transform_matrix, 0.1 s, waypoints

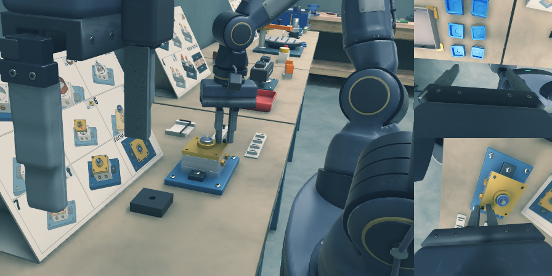R 341 -204 77, 0 -3 -100, 91 41 -1, 14. L 303 385 283, 0 0 -100, 0 -100 0, 110. Base. Camera 167 624 402, 23 -90 -36, -96 -27 7
right matrix: -0.411 0.912 0.000 0.341 0.911 0.411 -0.026 -0.204 -0.023 -0.010 -1.000 0.077; gripper: 0.014
left matrix: 1.000 0.000 -0.002 0.303 0.000 -1.000 0.000 0.385 -0.002 0.000 -1.000 0.283; gripper: 0.110
base: 0.000 0.000 0.000

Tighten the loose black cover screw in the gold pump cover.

right matrix: -0.774 0.632 0.015 0.342 0.632 0.775 -0.015 -0.205 -0.021 -0.003 -1.000 0.077
left matrix: 1.000 0.000 -0.001 0.303 0.000 -1.000 0.000 0.385 -0.001 0.000 -1.000 0.283
base: 0.001 0.000 0.000
